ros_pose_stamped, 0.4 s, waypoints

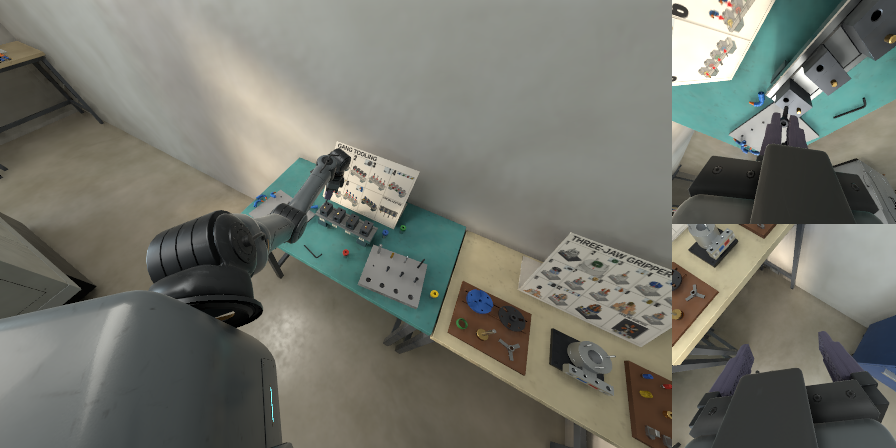R 531 -294 1105, 61 -11 -79, -4 -99 11, 94. L 308 745 1027, -24 6 -97, -26 -96 1, 12. Base. Head 76 56. Camera 177 69 1800, 14 55 -83, 97 -24 0
right_pose: {position: {x: 0.5313, y: -0.2942, z: 1.1048}, orientation: {x: 0.945, y: -0.002, z: 0.322, w: 0.060}}
right_gripper: {position: 0.0940}
left_pose: {position: {x: 0.3076, y: 0.7446, z: 1.0272}, orientation: {x: -0.984, y: 0.132, z: 0.122, w: 0.014}}
left_gripper: {position: 0.0117}
base: {forward: 0.0000, left: 0.0000, turn_left: 0.000}
head: {pan: 1.327, tilt: 0.972}

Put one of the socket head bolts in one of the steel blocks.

left_pose: {position: {x: 0.3075, y: 0.7438, z: 1.0219}, orientation: {x: -0.984, y: 0.132, z: 0.122, w: 0.013}}
left_gripper: {position: 0.0000}
